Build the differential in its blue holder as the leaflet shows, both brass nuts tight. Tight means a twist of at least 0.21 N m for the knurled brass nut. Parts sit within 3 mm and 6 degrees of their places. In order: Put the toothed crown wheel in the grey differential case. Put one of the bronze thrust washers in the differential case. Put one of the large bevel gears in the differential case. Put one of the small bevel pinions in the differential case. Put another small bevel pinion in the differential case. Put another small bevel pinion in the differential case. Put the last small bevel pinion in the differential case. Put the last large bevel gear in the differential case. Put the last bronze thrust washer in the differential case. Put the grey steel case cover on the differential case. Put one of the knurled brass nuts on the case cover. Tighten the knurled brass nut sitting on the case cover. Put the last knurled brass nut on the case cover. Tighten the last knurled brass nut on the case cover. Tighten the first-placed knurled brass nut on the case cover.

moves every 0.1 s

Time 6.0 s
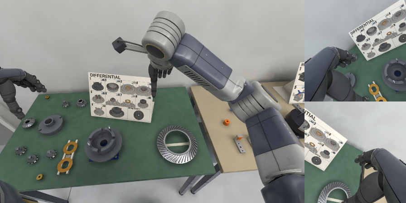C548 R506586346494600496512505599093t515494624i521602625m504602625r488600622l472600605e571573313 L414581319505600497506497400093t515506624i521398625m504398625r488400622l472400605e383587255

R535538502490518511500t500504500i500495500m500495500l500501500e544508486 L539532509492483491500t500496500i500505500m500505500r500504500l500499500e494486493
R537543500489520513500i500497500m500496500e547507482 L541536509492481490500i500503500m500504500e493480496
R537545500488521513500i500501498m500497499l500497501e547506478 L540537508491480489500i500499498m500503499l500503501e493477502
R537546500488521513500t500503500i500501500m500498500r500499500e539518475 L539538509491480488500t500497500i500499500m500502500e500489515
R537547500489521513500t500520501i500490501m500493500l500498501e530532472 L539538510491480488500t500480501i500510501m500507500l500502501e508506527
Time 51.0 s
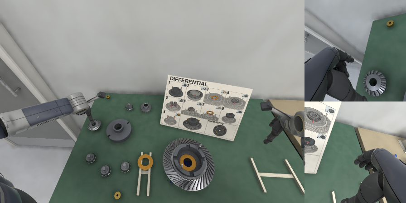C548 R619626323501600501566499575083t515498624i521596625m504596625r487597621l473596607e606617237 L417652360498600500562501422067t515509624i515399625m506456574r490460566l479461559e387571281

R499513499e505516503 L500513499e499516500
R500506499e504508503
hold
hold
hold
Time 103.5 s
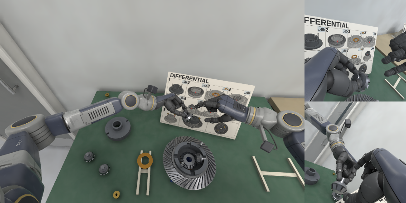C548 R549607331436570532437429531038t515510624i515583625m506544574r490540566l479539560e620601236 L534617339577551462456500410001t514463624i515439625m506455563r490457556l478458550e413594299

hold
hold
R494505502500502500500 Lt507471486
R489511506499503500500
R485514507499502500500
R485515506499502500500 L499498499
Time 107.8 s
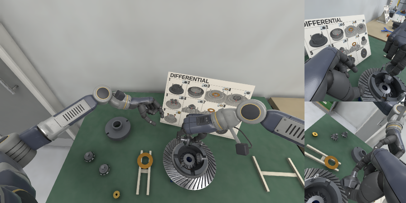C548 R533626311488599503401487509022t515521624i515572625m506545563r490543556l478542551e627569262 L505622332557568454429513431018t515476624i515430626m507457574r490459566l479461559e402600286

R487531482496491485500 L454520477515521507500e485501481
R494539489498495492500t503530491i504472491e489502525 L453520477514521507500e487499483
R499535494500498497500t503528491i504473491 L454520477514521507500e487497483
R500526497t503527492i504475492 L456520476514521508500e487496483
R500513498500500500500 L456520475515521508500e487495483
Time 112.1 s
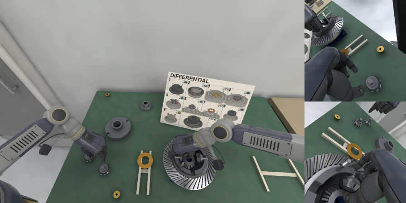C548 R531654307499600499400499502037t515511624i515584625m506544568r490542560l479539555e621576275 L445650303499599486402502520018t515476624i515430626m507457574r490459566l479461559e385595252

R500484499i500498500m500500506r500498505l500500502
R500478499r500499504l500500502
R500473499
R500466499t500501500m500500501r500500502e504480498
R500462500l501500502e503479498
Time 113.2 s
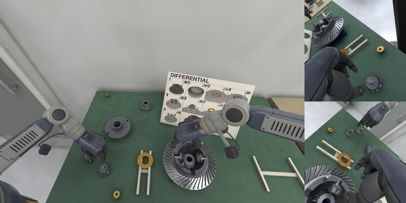C548 R531630307499600499400499502035t515512624i515582625m506543574r490540566l479539559e624562273 L445650303499599486402502520018t515476624i515430626m507457574r490459566l479461559e385595252

hold
L501511496
L502524493
L502531492e506511495
L501533493e506510496
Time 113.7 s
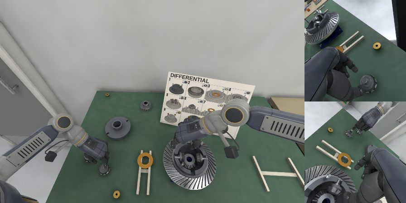C548 R531630307499600499400499502035t515512624i515582625m506543574r490540566l479539559e624562274 L445661300499599486402502520018t515476624i515430626m507457574r490459566l479461559e386599251

L500529495
L501523497
L501512499
hold
hold
L500499499
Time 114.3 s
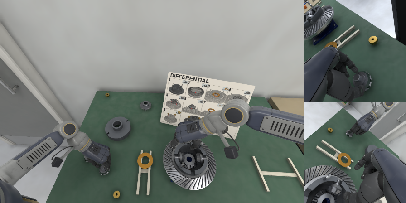C548 R531631307499600499400499502035t515512624i515582625m506543574r490540566l479539559e624562274 L445669300499599486402502520018t515476624i515430626m507457574r490459566l479461559e389602250

Lt500496500i500505500
Lt500495500i500506500
Li500506500
Lt500496500i500506500
Lt500496500i500506500
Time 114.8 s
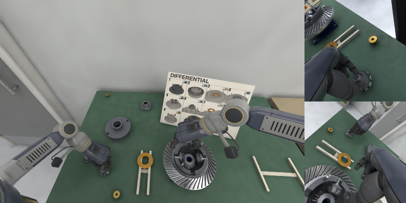C548 R531630307499600499400499502035t515512624i515582625m506543574r490540566l479539559e624562274 L445669300499599486402502520009t515471624i515437626m507457574r490459566l479461559e389602250

Lt500496500i501506500
L500500499t500496500i500501499
Lt500496500i500500499
Lt500496499i501508498
Lt501487495i503519494m500500497r500500497l500499498
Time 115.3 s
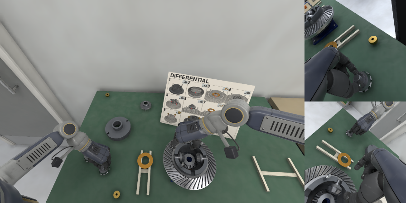C548 R531630307499600499400499502035t515512624i515582625m506543574r490540566l479539559e624562274 L445669300499599486402502520004t515467624i516440626m507457574r490459566l479461559e389602250

Lt501483494i503522492l501500497
Lt501482493i503520492m500500497r500500497l501499497
Lt502480493m500500497r500500497l501499497
R500497499t500498500i500502500 L500498499t502479493i504520492m500500497r500500497
R501487500501501501500 L501490499t502479492m500500497r500500497l500500498
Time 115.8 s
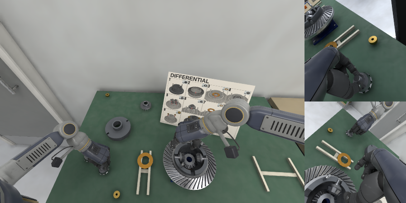C548 R531629307499600499400499502036t515512624i515582625m506543574r490540566l479539559e624562273 L445668300499599486402502520003t515467624i518442626m507457569r490459561l479460555e389602250

R501476501502502502500 L501479499i504521491m500500497r500500497l500500498
R499471504504508507500 L502467499t503476490i500525488m500500497l500500498
R496473508506515512500e510501475 L504457501499499500500t507474489i501528486m500500497r500499497l500499498e492484507
R495480512508518516500e510507471 L514457507495496499500t509470487i506530485m500500497e495486520
R495487513509520517500e508512471 L524464515491492498500t509470486i505530484r500499498l500499499e501492531
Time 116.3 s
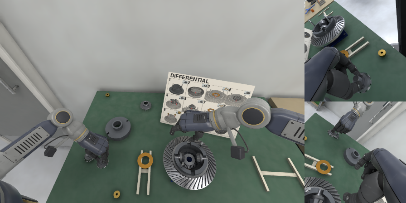C548 R529616313481597512405478524037t515511624i515583625m506543574r490540566l479539559e628561263 L450650302501598482401503515002t513466624i517443625m507456564r490459557l478459552e386597253

R495491515510521518500e506512475 L532472521487488497500m500499498r500499499l500499499e508498538
R494491515510521517500e504504482 L536477523485487497500r500499499e512501540
R494491511508518515500e502514485 L535482521485488497500e513502536
R495491507507514514500e499545478 L531485518487488497500e513501529
R495492507507514513500e491572470 L530485518488488497500e514501526
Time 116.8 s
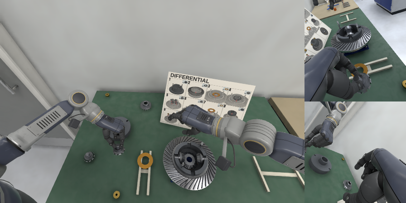C548 R525611320461585536429448547037t515511624i515583625m506543574r490540566l479539559e630572251 L468638313513590458401510491002t515466624i516443625m507455563r490458556l478458551e391596272

R496492508508516513500e478583466 L534484520487488497500e517501528
R496492509508516513500e466581466 L538483523486487497500e520500530
R495493509507514512500e460568471 L539482525485486497500e521499529
R495495508506511509500e461551478 L540480525484485496500e521499526
R497497504503507505500e475529487 L541480524483484496500e521500524
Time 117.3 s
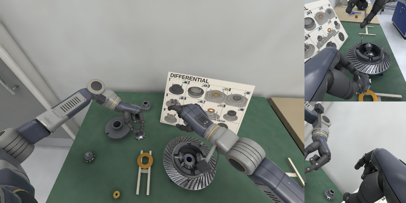C548 R522607326456571555455429554037t515511624i515583625m506543574r490540566l479539559e613610234 L490628326532573440408509463002t515466624i516443625m507455563r490458556l478458551e401596288

L542480523483484496500e522500522
L540481523484485496500e522499520
L537482522485486497500e521498518
L530484519488488497500e517498514
L522488513491491498500
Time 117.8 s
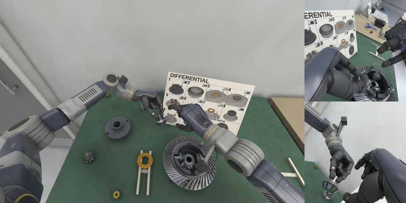C548 R522607326456570556456429555037t515511624i515583625m506543574r490540566l479539559e610613233 L510618338551553432420501440002t515466623i516443625m507455563r490458556l478458551e412595298

L511492507495494499500
hold
L499499499
hold
hold
L500499499500500499500
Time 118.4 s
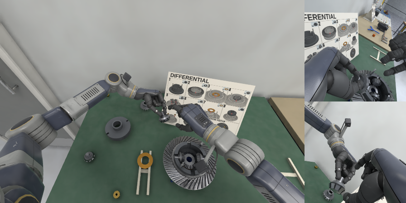C548 R522607326456571556456429555037t515511624i515583625m506543574r490540566l479539559e611613233 L512617339554551433422500437002t516466623i516443625m507455563r490458556l478458551e414595300

R498502501501501501500
R494509505501502502500
R490515508500503503500
R488516511500504503500
R488515511
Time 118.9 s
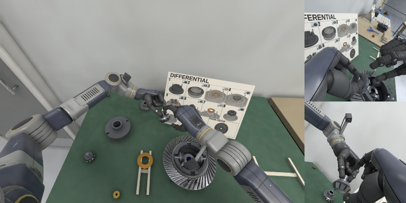C548 R518612330456568558461427556037t515511624i515583625m506543574r490540566l479539559e602621232 L512617339554550433422500437002t516466623i516443625m507455563r490458556l478458551e414595300

R490514509
R492513508
R494511508
R495508506
hold
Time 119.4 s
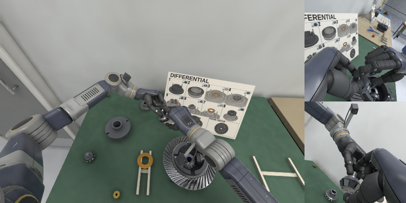C548 R514619335456568558461427556037t515511624i515583625m506543574r490540566l479539559e596625235 L512617339554550433422500437002t516466623i516443625m507455563r490458556l478458551e414595299

hold
hold
hold
R500499498500501501500t500503500i500496500
Rt500512500i500488500
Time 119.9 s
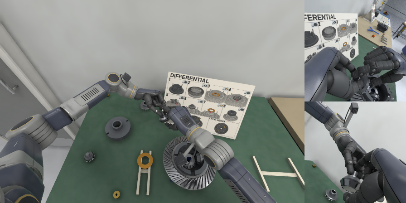C548 R514619335456568559463427557035t515512625i515581625m506543574r490540566l479539559e596625234 L512617339554550433422500437002t516466623i516443625m507455563r490458556l478458551e414595299

R499500499500500500500i500487500
R499500499500499499500t500510500i500493500
Rt501505499i501494499r500500499
Rt502517496i503482496m500500497r500500497l500501498
Rt502528491i504471491l501500497
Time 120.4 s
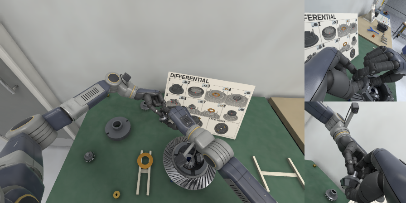C548 R514619336456568558461427557022t515521624i515572625m506543572r490540564l478539558e596625235 L512617339554550433422500437002t516466623i516443625m507455563r490458556l478458551e414595299

R500500498t502530491i504470490m500500497r500500497l501501497
Rt502532490i504468489m500500497r500500497l501501498
Rt503531490m500500497l501500498 Lt504477491i504523490r500499499
Rm500500497r500500497l500500498 Lt501492498i501508497r500499500
Rm500500497l500500498 L500499499t500501500i500499500r500501500
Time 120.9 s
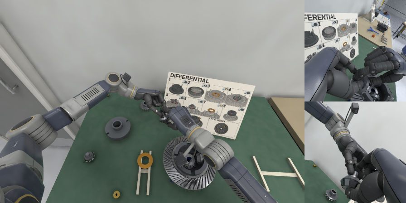C548 R514620335456568558461427557021t515521624i514572625m507543568r490540560l479540554e596625235 L512617339554550433422500437003t515467624i516442626m507455563r490457556l478458551e414595299

Lt500502500i499498500r500501500
R500499498t502529491i505470491m500500497r500501497l500501498 L500499499500500501500t500503500i499497500
Rt502528491i505472491m500500497l500501498 Lt500504500i499497500
R501496497t502527492i505474492 Lt500509500i499490499m500499503r500501504l500501504
R505489491t501524493i504477493m500501498r500501499l500501498 Lt500507501i500491500m500501504l500501503
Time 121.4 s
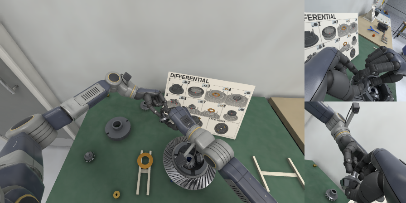C548 R514619335456568558461427557022t515520624i516571625m507544564r490541557l478541552e596625234 L512617339554550433422499437014t515474624i515434625m507455564r490459558l478459553e414595300

R511483484499501499500t501522494i503479494 Lm500501508r500501507l501502506
R517484480494505497500m500501499r499501499 L500500498i500498500l500500503
R520490480490509495500r499501499e500498490 L499499499m499500506r500500504l500500503
R518498485487512493500t502526493i502477493e500500503 L493494506m499500502l500500502
R517506491485513491500t503529492i503474492e491507513 L485490513502501500500m500500502r500500502
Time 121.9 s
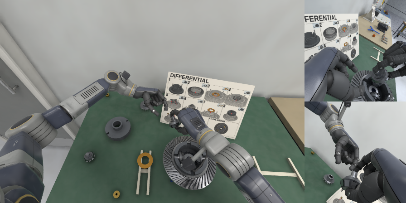C548 R524615327471580552465441572022t514520624i515571625m507545562r490542556l478542550e598623230 L510616342554551433422500437018t515476625i515430625m506457572r490459565l478460558e414594301

R518509493483515490500t503530491i503473491e475518519 L472495510505503501500m500500502
R518509492481517489500r500501500e459525525 L461503502508505503500l500500501
R516508491483516490500t503528492e452523524 L461508494509505504500
R514508492485513491500i504474492e454518520 L467510489509505504500
R514511492485512491500t503527493i504476493e474509525 L471511488509505503500l501501501
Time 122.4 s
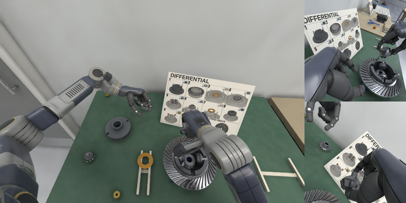C548 R535621323498596529480471594022t515520624i514571625m507545562r490543556l478542550e580633240 L492619341545563437417504444018t515476625i515430625m506457574r490459566l478460559e407592296

R517514491483514491500t502526493e504496540 L467515486510506504500
R521516492481516490500t502525493i504477493e517489548 L460519483512508505500
R518526494484515491500e506495523 L455519483514508506500
R512539496489511493500e491505487 L453518483514508506500
R506540496494506495500t502526493i504476493e485509470 L453517482514508506500
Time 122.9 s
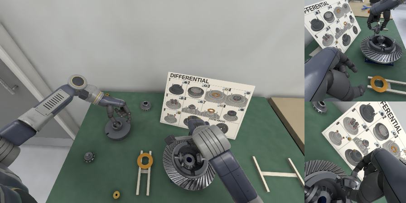C548 R544636319516599501502499600022t515520624i515571625m507545562r490543556l478542550e579632249 L468630332530581450410507457018t515476625i515430625m506457574r490460566l479461560e396593282

R501532497e488507471 L454518482514508506500
R499518498t502527492i503475492e495503483 L454518482513509506500
R501506499t502528492i502474491e499501494 L454519482513508506500
L454519481513508506500
L454519480513508506500e488501466
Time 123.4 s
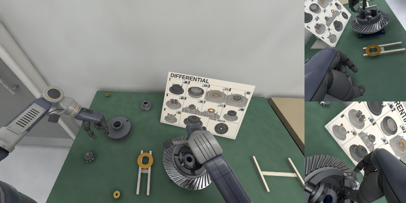C548 R544643319518598500502499600022t515520624i514571625m507545562r490543556l478542550e576634242 L442641323514594469404506473018t515476625i515430625m506457574r490460566l479461560e387594265

R500499498 L455518481513508506500e491500467
Rt502527493i504475493 L458518483513508505500e494501470
L466515486510506504500
Rt502526493i504476493 L475511490507504504500
Rt501524494i504477493 L486506494505503503500
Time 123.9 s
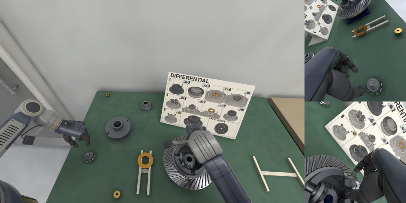C548 R544643320518598500502499600022t515521624i514572625m507545562r490543556l478542550e576634242 L422650317504599486401502484018t515476625i515430625m506457574r490460566l479461560e385595250

Rt501522495i504478494
Rt501521495i503479494
Ri503479494
Rt501522494
Rt501524494i503478494
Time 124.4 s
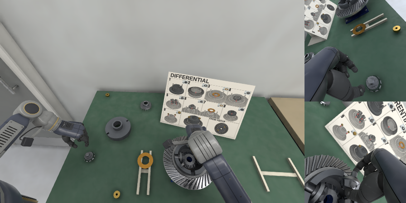C548 R544643320518598500502499600022t515520624i515571625m507545562r490543556l478542550e576634242 L422650316503599487401501485018t515476625i515430625m506457574r490460566l479461560e385595248

Rt501525493i503476492
R502500498t502527492i504474491
Ri504474492
Rt502528492i504473491
Rt502531491i503471490 L501499499
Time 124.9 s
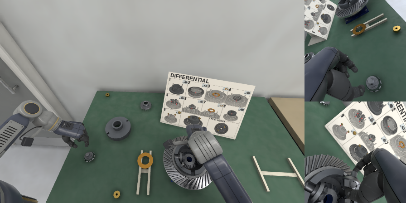C548 R544643319518598500502499600022t515520624i516571625m507545562r490543556l478542550e577634242 L422650316503599487401501485018t515476625i515430625m506457574r490460566l479461560e385595248

hold
R500501499t502529491i504473491
R499508499501501500500t502527492i504475492
R499515499t502525493i504477493
R501517499501501500500
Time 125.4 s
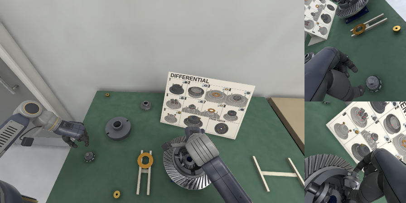C548 R543648320518598501503498600022t515520624i515571625m507545562r490543556l478542550e580633241 L422650317503599487401501485018t515476625i515430625m506457574r490460566l479461560e385595249

R501517499t502524494i504478494
R501517499
R501513498i503477493
R500506498
hold
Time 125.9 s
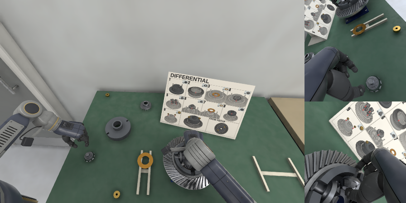C548 R543655320518598502503498600022t515520624i516571625m507545562r490543556l478542550e586631240 L422650317503599487401501485018t515476625i515430625m506457574r490460566l479461560e385595249

Rt502526493i503476493
L501499499
R501501499t501516496i501485496
Rt500503500i500497500
Rt500499500i500501500
